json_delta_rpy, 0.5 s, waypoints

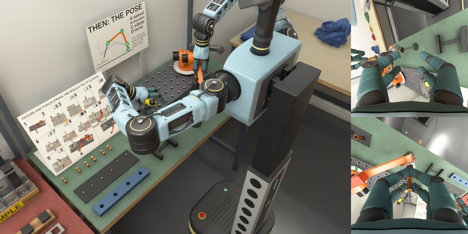R 294 19 1195, 0 -1 -100, -48 88 -1, 0, tips 19 -6 130, 19 6 130, -19 11 131, -19 -10 131. L 334 250 1130, -31 -67 -67, 23 63 -74, 38, tips 18 27 131, 19 -27 131, -19 -27 131, -19 27 131. Base. Camera -360 886 1987, 48 -52 -70, -74 -68 -1

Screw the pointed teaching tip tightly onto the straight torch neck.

{"right": {"position": {"x": 1.4, "y": -1.9, "z": 1.0}, "rotation": {"roll": 0.4, "pitch": -0.1, "yaw": 5.8}, "grip": 0.14, "thumb": {"thumb_x": 0.0, "thumb_y": -11.5, "thumb_z": 1.2}, "index": {"index_x": 0.0, "index_y": 11.3, "index_z": 1.0}, "middle": {"middle_x": 0.0, "middle_y": 6.4, "middle_z": 0.1}, "ring": {"ring_x": 0.0, "ring_y": -6.1, "ring_z": 0.0}}, "left": {"position": {"x": -0.2, "y": -0.1, "z": 0.1}, "rotation": {"roll": -0.1, "pitch": -0.4, "yaw": -0.4}, "thumb": {"thumb_x": 0.0, "thumb_y": -0.1, "thumb_z": 0.0}, "index": {"index_x": 0.0, "index_y": -0.3, "index_z": -0.1}, "middle": {"middle_x": 0.0, "middle_y": 0.0, "middle_z": 0.1}, "ring": {"ring_x": 0.0, "ring_y": -0.5, "ring_z": 0.1}}}
